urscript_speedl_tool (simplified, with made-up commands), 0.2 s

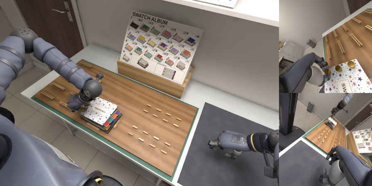R 349 633 234, 0 100 0, -88 0 48, 17, tips 17 24 107, 17 69 107, 6 43 74, -10 40 66, -21 39 60. L -266 658 455, 0 100 0, 97 0 -25, 12, tips 15 -33 124, 24 -60 125, 6 -59 125, -10 -43 56, -22 -42 51. Base. Camera 748, 3 76 65, 100 -3 0

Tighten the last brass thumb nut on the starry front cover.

right: speedl(in_tool([0.000, 0.000, 0.000, 0.00, 0.00, 0.00]), a=5)
right: rq_move(209)
right: set_thumb([0.000, 0.000, 0.000])
right: set_index([0.000, 0.000, 0.000])
right: set_middle([0.000, 0.000, 0.000])
right: set_ring([0.000, 0.000, 0.000])
right: set_little([0.000, 0.000, 0.000])
left: speedl(in_tool([0.001, 0.000, 0.004, 0.01, -0.01, 0.10]), a=5)
left: rq_move(255)
left: set_thumb([0.000, 0.045, 0.020])
left: set_index([0.003, -0.018, 0.010])
left: set_middle([0.001, -0.017, 0.004])
left: set_ring([0.000, 0.000, 0.000])
left: set_little([0.000, 0.000, 0.000])
set_base([0.000, 0.000, 0.00])
